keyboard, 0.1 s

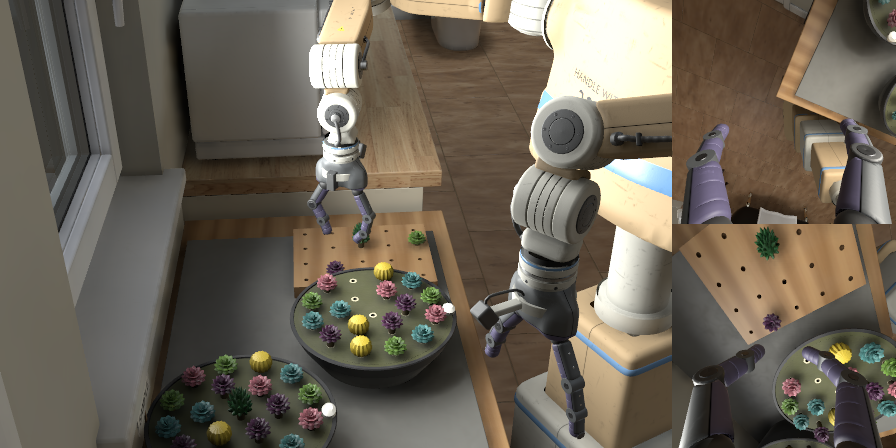R -4 830 1320, 0 100 0, 88 0 -47, 43, tips 0 -31 146, 0 29 147. L 208 682 757, 0 100 0, -47 0 88, 126, tips 0 75 146, 0 -74 147. Base. Camera 982, -1 53 85, 100 2 0

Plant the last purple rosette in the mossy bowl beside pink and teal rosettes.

R> a2 f14 w4 e1 x1
